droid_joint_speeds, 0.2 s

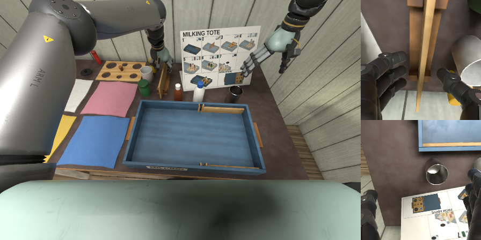R joints 138 38 -136 90 -78 36 41, 560 -333 1042, 0 0 -100, 0 100 0, 126, tips 0 -75 145, 23 74 147, 0 74 147, -23 74 147. L joints 106 3 -128 49 -60 26 48, 752 97 905, 24 -2 -97, 8 100 0, 44, tips 0 33 145, 23 -29 147, 0 -29 147, -23 -29 147. Torso joints 655. Base. Head 0 58. Camera 125 -1 1367, 53 0 -85, 0 -100 0

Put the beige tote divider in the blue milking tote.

[0.00, 0.00, 0.00, 0.00, 0.00, 0.00, 0.00, 0.00, 0.000, 0.000, 0.000, 0.000, 0.000, 0.000, 0.000, 0.000, 0.000, 0.000, 0.000, 0.000, -0.15, -0.04, -0.03, -0.12, 0.08, -0.04, -0.02, 0.65, 0.000, -0.007, -0.003, 0.000, -0.007, -0.001, 0.000, -0.007, -0.001, 0.000, -0.007, -0.001, 0.000, 0.000, 0.000, 0.00, 0.00, 0.00]
